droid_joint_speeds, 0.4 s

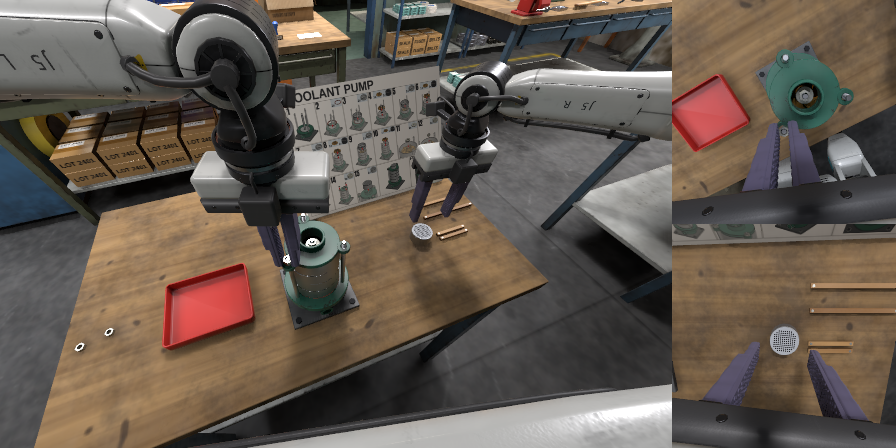R joints 99 47 -107 94 -84 80 -140, 495 -261 94, 0 0 -100, 9 -100 0, 64. L joints 109 21 -94 111 -73 86 -99, 357 37 191, 0 0 -100, -13 -99 0, 12. Torso joints 347. Base. Head -7 50. Camera 146 -9 511, 63 -8 -77, -12 -99 0

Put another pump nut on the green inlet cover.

[0.00, 0.00, 0.00, 0.00, 0.00, 0.00, 0.00, 0.50, -0.14, 0.01, 0.15, 0.01, -0.09, 0.13, -1.84, 0.92, 0.000, 0.000, 0.000, 0.000, 0.00, 0.00]
